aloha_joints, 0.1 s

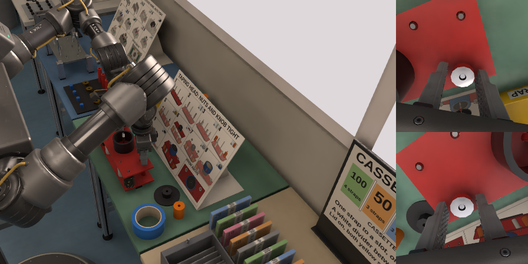R joints 121 -4 -129 107 -43 19 -145, 457 -23 105, 0 0 -100, 29 96 0, 36. L joints 108 24 -112 119 -70 8 150, 455 167 105, 0 0 -100, 54 84 0, 36. Torso joints 698. Camera 105 -903 1064, 40 63 -66, 87 -49 6
[1.888, 0.416, -1.946, 2.068, -1.223, 0.143, 2.626, 0.32, 2.108, -0.077, -2.253, 1.863, -0.745, 0.329, -2.524, 0.32, 0.698]

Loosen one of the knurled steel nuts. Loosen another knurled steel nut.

[1.907, 0.408, -1.979, 2.071, -1.192, 0.145, 2.046, 0.32, 2.062, -0.047, -2.185, 1.855, -0.837, 0.309, -1.967, 0.32, 0.699]
